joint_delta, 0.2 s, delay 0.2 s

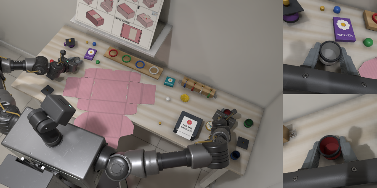R joints -65 118 14 82 7 -14 -56, 636 -656 801, 80 -17 -58, -21 -98 0, 41. L joints 76 56 -98 116 -18 -51 -73, 626 294 805, 83 -10 -55, -12 -99 0, 41. Torso joints 603. Camera -146 -412 2138, 46 16 -87, 38 -93 3

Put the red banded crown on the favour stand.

R497501501498501501501494 L568463514525354489628494
